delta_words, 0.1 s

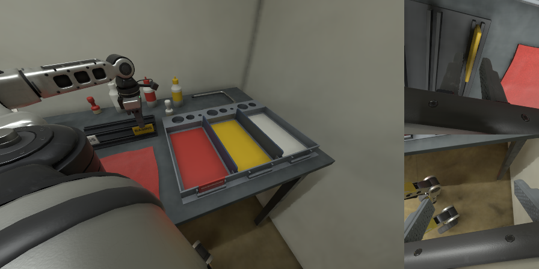R 354 179 53, -25 84 49, 89 0 45, 110. L -245 332 442, 0 100 0, 34 0 -94, 24. Base. Head 42 42. Camera 1225, 0 67 74, 100 0 0

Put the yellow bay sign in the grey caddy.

L right 1 down 11 near 1 tipaway 0 close 5 B500500500
